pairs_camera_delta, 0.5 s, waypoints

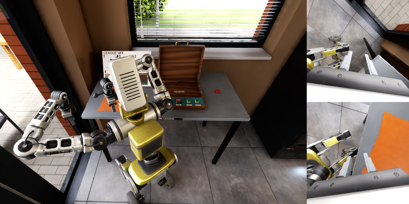R -277 43 1061, 0 72 69, -43 -62 66, 35. L -511 120 982, 1 73 69, -43 -62 66, 35. Base. Camera 860, -1 -72 -69

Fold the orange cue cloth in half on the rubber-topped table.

R: position x=+0 y=+0 z=+0 rotation rx=+0.1 ry=+0.0 rz=+0.0 | L: position x=+0 y=+0 z=+0 rotation rx=+0.1 ry=+0.0 rz=+0.0 | base forward=+0 left=+0 turn_left=-15.7
